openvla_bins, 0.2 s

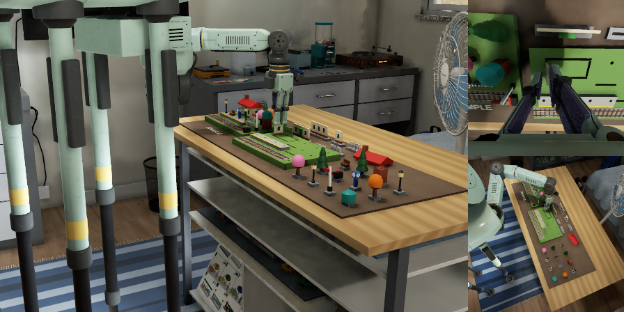R 141 -119 1778, 0 96 29, 47 25 -84, 12. Base. Camera 478, 0 -96 -29

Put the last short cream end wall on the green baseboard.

138 113 120 128 148 134 34 128 128 128
